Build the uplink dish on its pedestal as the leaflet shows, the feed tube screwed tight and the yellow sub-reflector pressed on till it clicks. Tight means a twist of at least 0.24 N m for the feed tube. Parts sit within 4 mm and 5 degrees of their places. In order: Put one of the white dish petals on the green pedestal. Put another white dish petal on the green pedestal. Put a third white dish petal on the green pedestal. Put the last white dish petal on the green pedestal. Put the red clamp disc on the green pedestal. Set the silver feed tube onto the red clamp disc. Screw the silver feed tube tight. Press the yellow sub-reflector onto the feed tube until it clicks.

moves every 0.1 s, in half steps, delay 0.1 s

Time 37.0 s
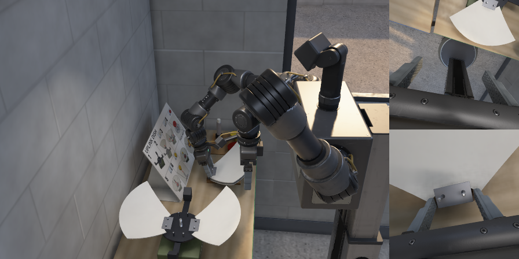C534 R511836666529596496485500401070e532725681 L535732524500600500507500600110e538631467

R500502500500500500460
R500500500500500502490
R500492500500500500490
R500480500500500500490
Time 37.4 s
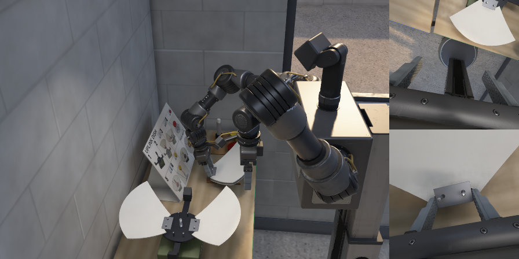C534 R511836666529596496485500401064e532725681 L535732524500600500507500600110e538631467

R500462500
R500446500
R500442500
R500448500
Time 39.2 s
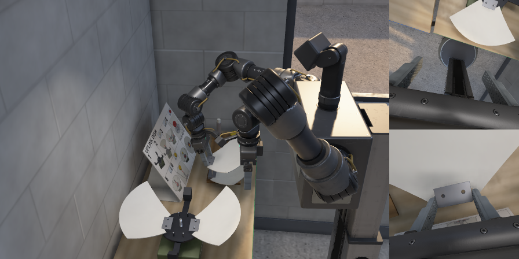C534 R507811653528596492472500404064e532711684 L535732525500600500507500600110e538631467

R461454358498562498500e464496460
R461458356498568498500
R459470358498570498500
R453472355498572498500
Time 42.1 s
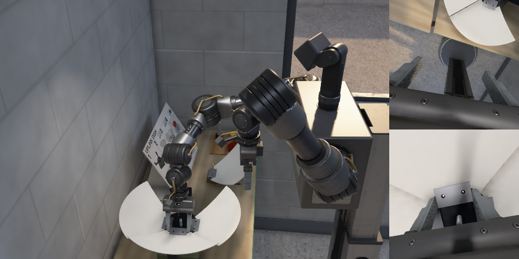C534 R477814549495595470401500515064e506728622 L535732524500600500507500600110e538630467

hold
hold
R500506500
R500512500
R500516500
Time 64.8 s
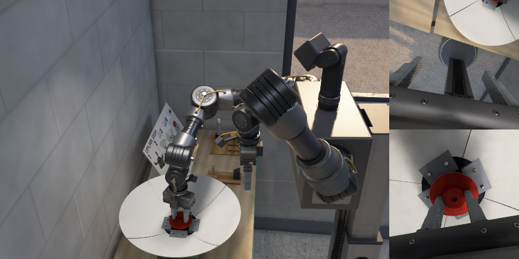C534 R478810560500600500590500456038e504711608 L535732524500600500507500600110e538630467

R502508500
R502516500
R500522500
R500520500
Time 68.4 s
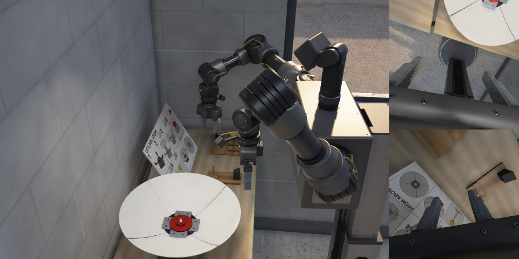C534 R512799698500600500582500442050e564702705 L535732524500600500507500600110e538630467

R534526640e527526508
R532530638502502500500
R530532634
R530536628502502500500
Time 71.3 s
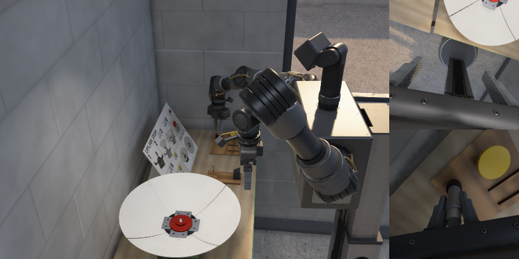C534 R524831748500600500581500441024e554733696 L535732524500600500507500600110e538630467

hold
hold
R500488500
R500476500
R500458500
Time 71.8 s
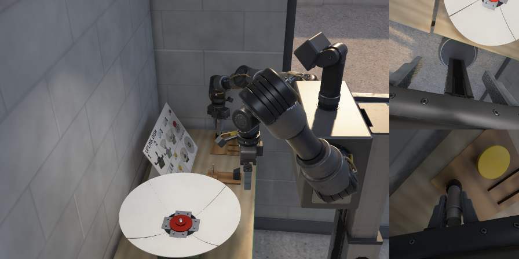C534 R524830748500600500581500441023e554732696 L535732525500600500507500600110e538630467

R500450498
R502452498
R502462498
hold
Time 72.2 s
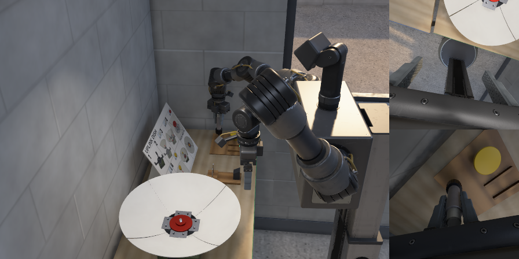C534 R524821748500600500581500441023e557724700 L535732524500600500507500600110e538630467

R500492500
hold
hold
hold
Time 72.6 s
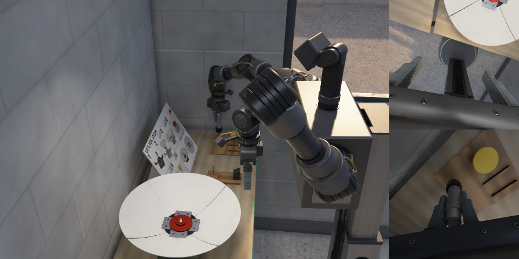C534 R524820748500600499581500441023e557722700 L535732525500600500507500600110e538630467

R497484480500504500500
R491470456
R481452421500494500500
R476442395500480500500
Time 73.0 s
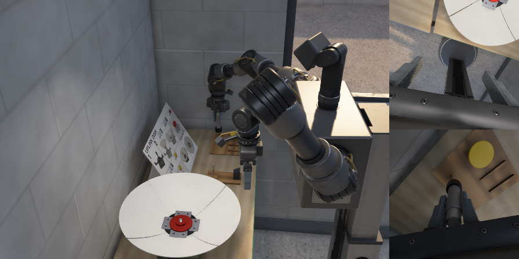C534 R523817744500600500580500440023e560718702 L535732525500600500507500600110e538630467

R470438374500468500500
R468442364498464500500
R465444358498460498500
R463444356498458498500
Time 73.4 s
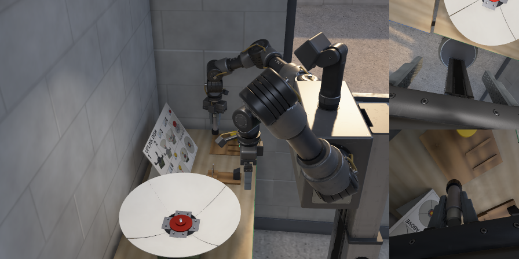C534 R517806720500600500590500457023e570708707 L535732524500600500507500600110e538630467

R465444356500454498500
R465446356498452500500e459468482
R465448358498450500500
R463450358498448498500
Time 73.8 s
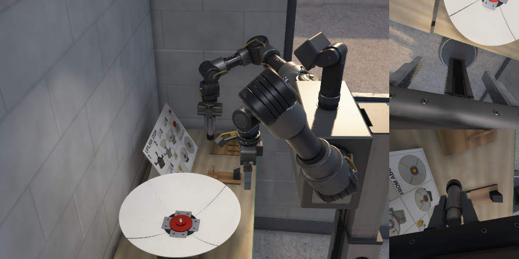C534 R511796694500600500599500485023e567703706 L535732525500600500507500600110e538630467

R463454356500446498500
R461458354500444498500
R463464352500444498500
R461466350498444498500e404464432
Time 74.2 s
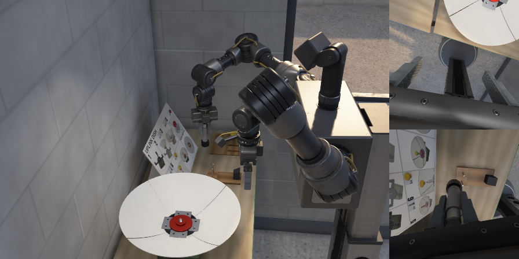C534 R504787667500600501598500520023e553697699 L535732525500600500507500600110e538630468

R463468352498444500500e403450416
R463468352498444500500e406444405
R465470354500446500500
R465472354500450500500
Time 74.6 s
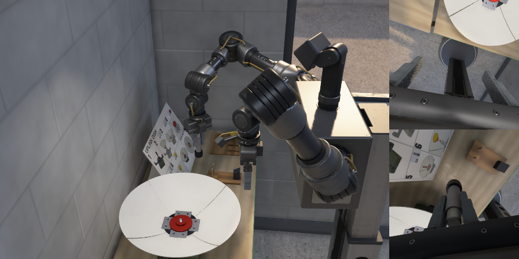C534 R497781639500600500584500554023e535689684 L535732524500600500507500600110e538630467

R465476352498452500500
R465480352498454500500
R465490354500456500500
R465498354500458500500e440494365
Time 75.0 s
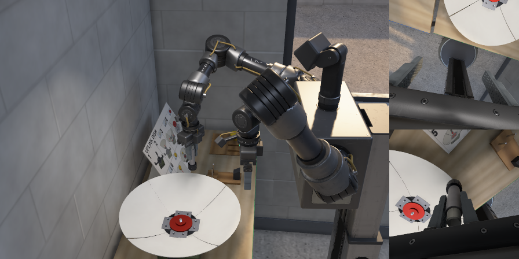C534 R490777611500600500563500578023e519685663 L535732524500600500507500600110e538630467

R465508352500462500500e448502361
R465516352498468500500e457508358
R465530356498476500500e465522358
R466542370498484502500e474536367
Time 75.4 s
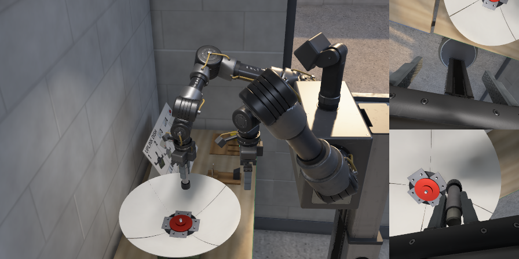C534 R483779583501600500543499590023e509685637 L535732524500600500507500600110e538630467

R472554394e481552387
R479560419500498502500e489556413
R487554449e494546440
R492540470e498532462
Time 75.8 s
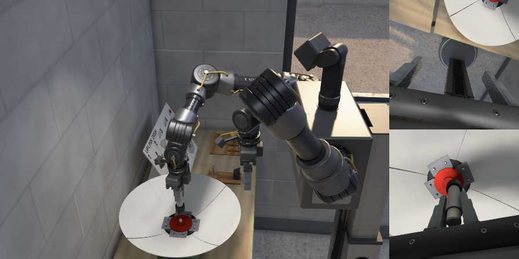C534 R478789563501600500538499593023e505693614 L535732524500600500507500600110e538630467

R495522488e499516484
hold
hold
hold
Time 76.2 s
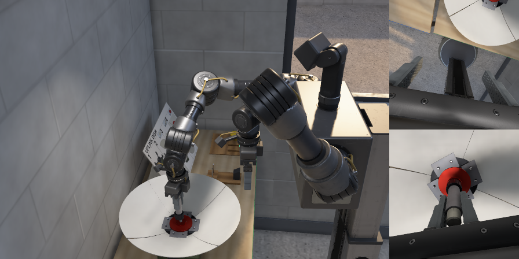C534 R478793561500600500538500592023e505697609 L535732524500600500507500600110e538630467

hold
R504500500
R506502498
R508504496498500500500
R506506496
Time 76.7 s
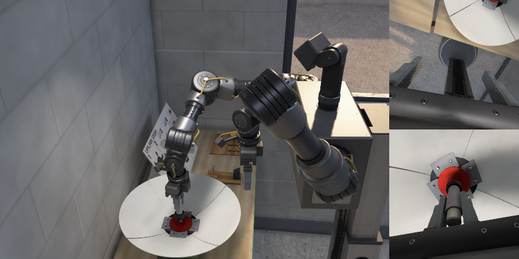C534 R478794561500600500538500592023e505697609 L535732524500600500507500600110e538630467

R504510498
R502512500
R502512500
R502510498
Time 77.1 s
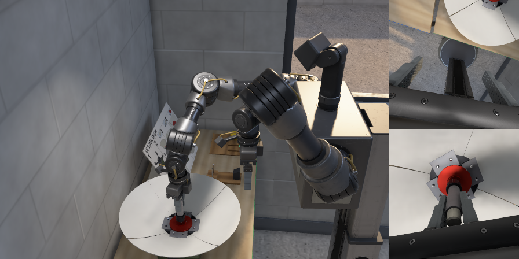C534 R479795560500600499538501592023e505699609 L535732524500600500507500600110e538630467

hold
hold
hold
R500504500
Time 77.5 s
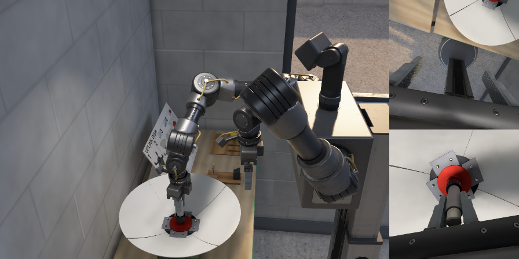C534 R479795560499600500538500592023e505699609 L535732524500600500507500600110e538630467

R500498500
R500500500
R500502500
R502506500
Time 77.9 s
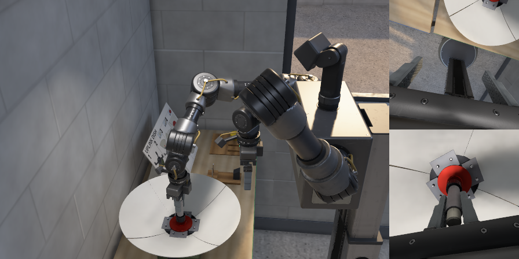C534 R479795560500600499538500592023e505699609 L535732524500600500507500600110e538630467

R502510500
hold
hold
hold
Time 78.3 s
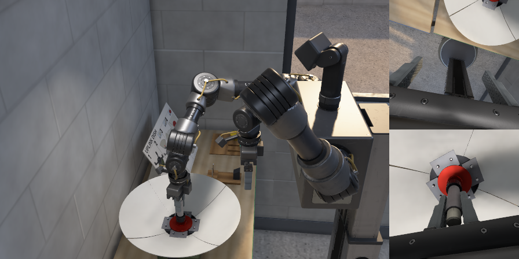C534 R479795560500600500538500592023e505699609 L535732524500600500507500600110e538630467

R500504502
R500500504
hold
R500504504
R500506502
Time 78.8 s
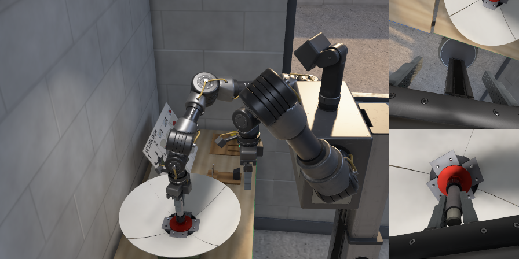C534 R479795560500600499538501592023e505699610 L535732524500600500507500600110e538630467

R500506500
R500504500
hold
L500500500
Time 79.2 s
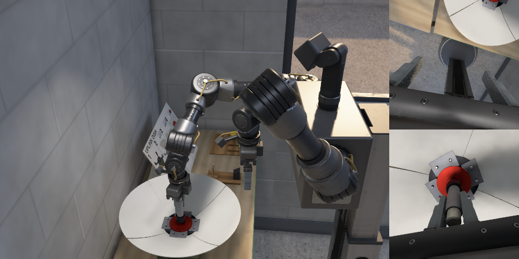C534 R479796561500600499538500592023e505699609 L535732524500600500507500600110e538630467

hold
hold
R500504500500548500500
R500504500500596500500
R500504500500628500500
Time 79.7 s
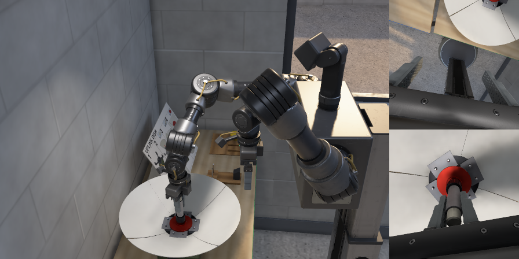C534 R479796561500600500554500584023e504700610 L535732524500600500507500600110e538630467

R500504500500634500500e498520506
R500504500500634500500e500506500
R500504500500634500500e500504500
R500504500500634500500e500504500
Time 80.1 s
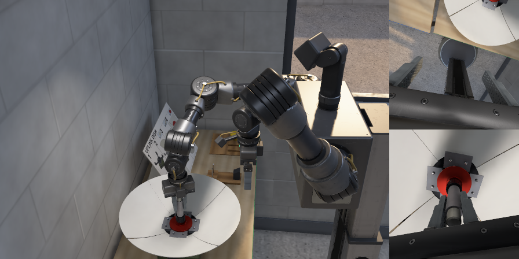C534 R479796561500600500599500515023e504704611 L535732524500600500507500600110e538630467

R500504502500636500500e500506502
R500504502500634500500e500500500
R500504502500634500500e500502500
R500504502500634500500e498504502
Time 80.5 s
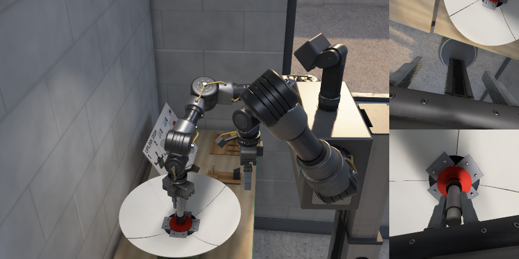C534 R478797561500600500575500434023e504704611 L535732524500600500507500600110e538631467

R500504504500634500500e500500500
R500504504500636500500e498502504
R500504504500634500500e498502504
R500504504500634500500e498502504
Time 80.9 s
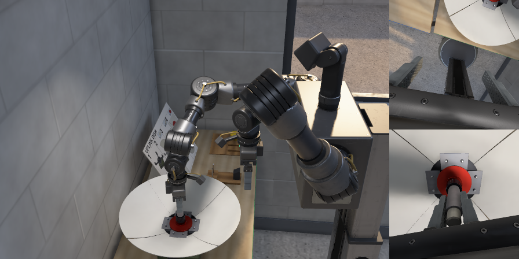C534 R478797561500600500497500400023e504704611 L535732524500600500507500600110e538630467

R502504504500634500500e498502504
R502504504500636500500e498502504
R502504502500636500500e500502500
R502504502500636500500e498500502
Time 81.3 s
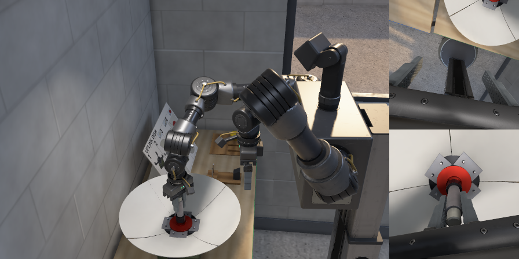C534 R478797561500600500422500437023e504704611 L535732524500600500507500600110e538630467

R502504502500636500500e500502500
R502502502500634500500e500504502
R502502502500634500500e500502502
R502502502500634500500e500500502
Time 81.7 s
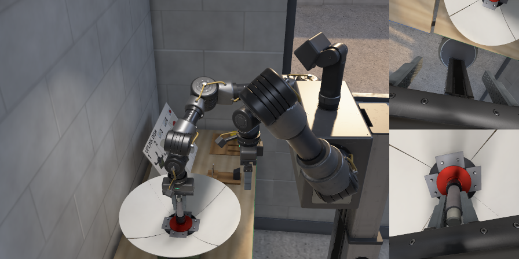C534 R479797561500600500402500520023e504704611 L535732524500600500507500600110e538630467

R502502502500634500500e500500502
R502502502500634500500e498504506
R502502500500628500500
R502504500500604500500e498516504
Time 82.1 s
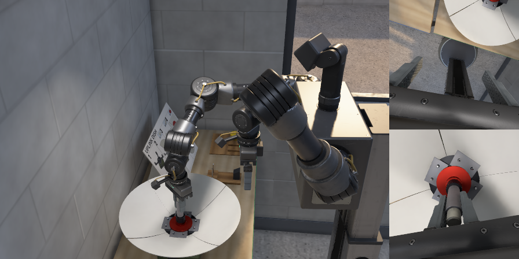C534 R479797561500600500452500588023e504704611 L535732524500600500507500600110e538630467

R502504500500578500500
R502504500500560500500
R502504500500554500500
R502504500500550500500e503554512
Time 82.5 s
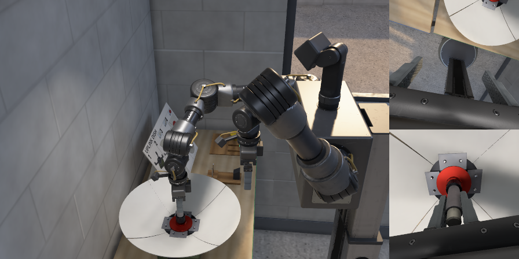C534 R479797561500600500501500600023e504707612 L535732524500600500507500600110e538630467

R502504502500534500500e503560512
hold
hold
hold
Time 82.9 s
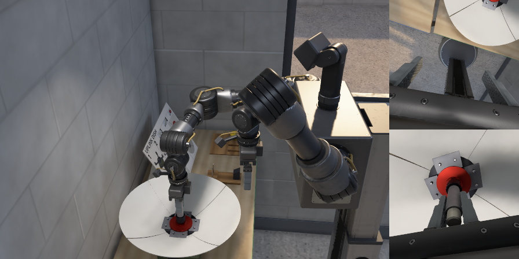C534 R479797561500600500520500598023e504714613 L535732524500600500507500600110e538630467

hold
R502504502500500500514
R502504502500500500511
hold
hold
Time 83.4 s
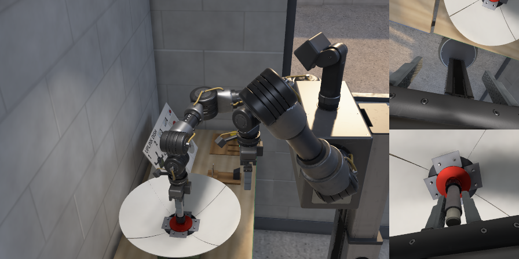C534 R479797561500600500521500598036e504715613 L535732524500600500507500600110e538630467

R500498498498478500500e498482500
R498498498498430500500e496440492
R498498500500388500500e497422486
R500498502500366500500
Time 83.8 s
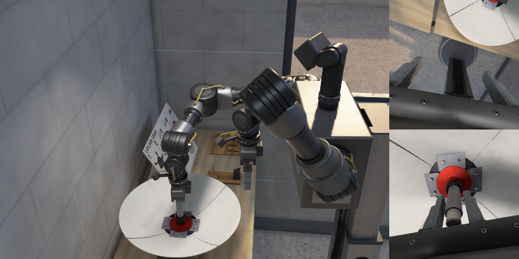C534 R479797561500600499494501600034e504711613 L535732524500600500507500600110e538630467

R502500502500362500500
R500498500500362500500
R500500500500362502500
R500500500500364500500
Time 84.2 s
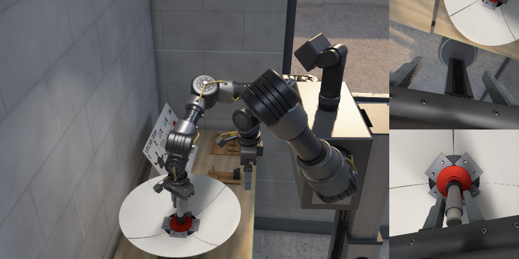C534 R479797561501600500418500558034e504702610 L535732524500600500507500600110e538631467

R500500500500364500500e505462484
R500500500500362500500
R500498500500362500500e505470486
R500500500500364500500e504484492
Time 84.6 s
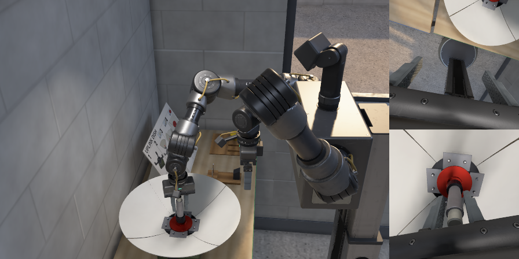C534 R479797561500600500404500471034e505695607 L535732524500600500507500600110e538630467

R500500500500364500500e502492496
R500500502500364500500e500498502
R500500500500364500500e500498502
R500500500498362500500e498504506
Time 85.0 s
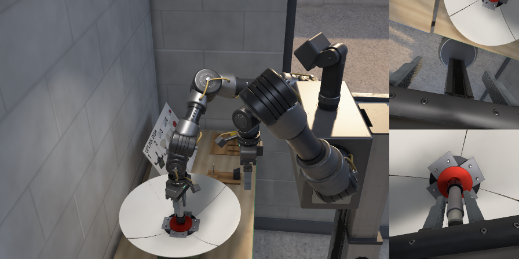C534 R479797561500600500462500408034e506693605 L535732524500600500507500600110e538630467

R500500498500362500500e498506506
R498500500500364500500
R500502500500362500500e500500500
R500500502500362500500e500498504
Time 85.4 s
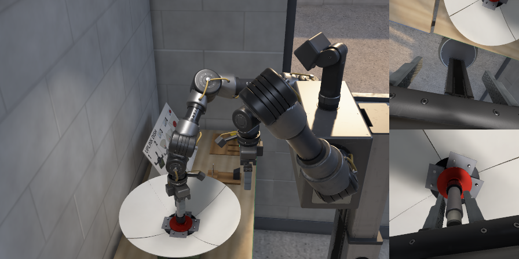C534 R479797561500600500539500408034e506694606 L535732524500600500507500600110e538630467

R500500500500362500500e500500502
R498498502500362500500e500500502
R500498500500386500466e498506508
R500498500498434500500
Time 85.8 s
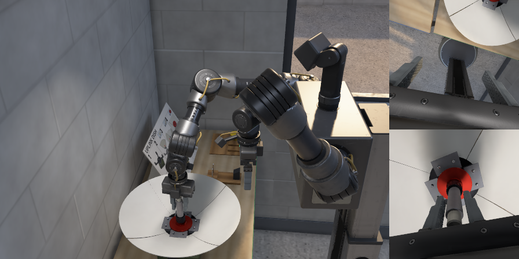C534 R479797561500600500599500484034e506693606 L535732524500600500507500600110e538630467

R500500500500476500500
hold
R500500500500500500500
hold
R500500500500522500500
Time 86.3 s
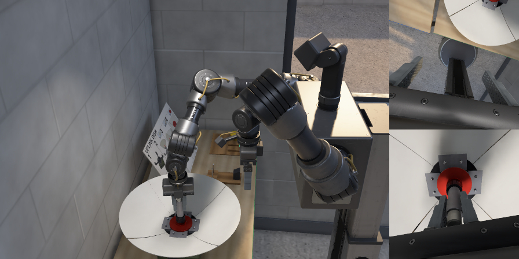C534 R478797561500600500600500503023e505694607 L535732524500600500507500600110e538630467

R500500500500570500500
R500500500500612500500
R500502500500634500500
R500502500500638500500
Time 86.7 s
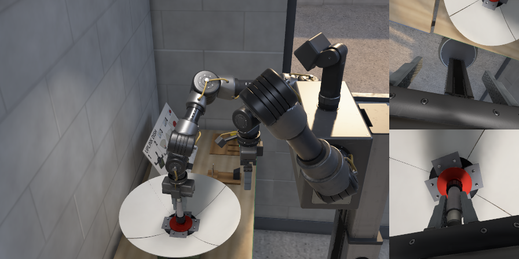C534 R479797561500600500594500466023e505697608 L535732524500600500507500600110e538630467

R500502500500638500500
R500502500500638500500
R500502502500638500500e498514506
R500502502500636500500e498500502
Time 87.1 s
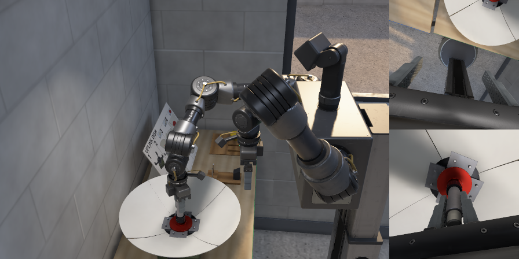C534 R479797561500600500531500405023e504704611 L535732524500600500507500600110e538630467

R498502502500636500500e502500498
R498502502500638500500e498500502
R498502504500638500500e500502502 Le502500502
R500502504500638500500e500502502
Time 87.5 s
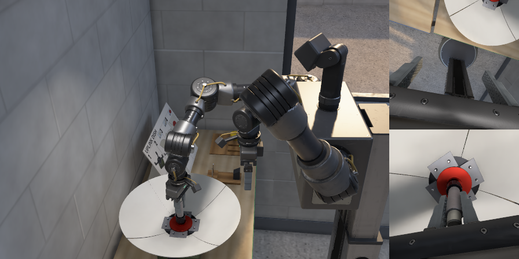C534 R479797561500600500445500416023e504705611 L535732524500600500507500600110e538631467

R500500504500638500500e502500500
R500500504500638500500e500502502
R500500504500638500500e500496500
R500500504500638500500e500496500
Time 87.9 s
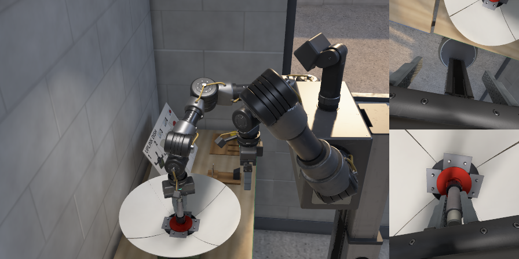C534 R479797561500600500400500491023e504705611 L535732524500600500507500600110e538630467

R500500504500638500500e498498504
R502500504500636500500e498504506
R502502504500636500500e496514508
R502502504500626500500
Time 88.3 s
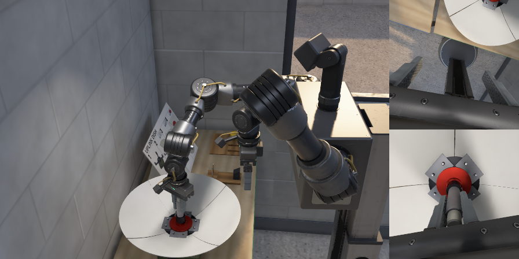C534 R478797561500600500431500572023e504705611 L535732524500600500507500600110e539630467

R502502504500606500500
R502502504500588500500
R502502502500578500500e503542512
R502502502500554500500e503544510
